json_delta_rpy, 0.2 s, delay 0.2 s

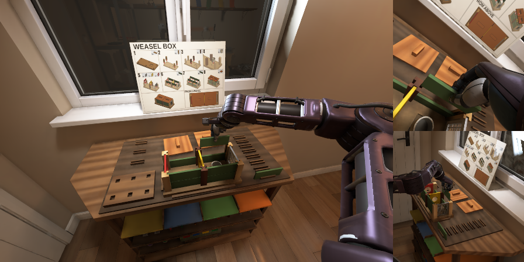R 533 -182 166, -1 5 -100, 99 -11 -1, 3, tips 13 32 105, 20 46 106, 6 48 106, -8 35 50, -18 34 45. Base. Head -12 36. Camera 137 -21 510, 79 -17 -59, -21 -98 0

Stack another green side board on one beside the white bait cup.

{"arm": {"position": {"x": 0.0, "y": 0.0, "z": -2.7}, "rotation": {"roll": -0.2, "pitch": 0.1, "yaw": 0.0}, "grip": 0.00}}
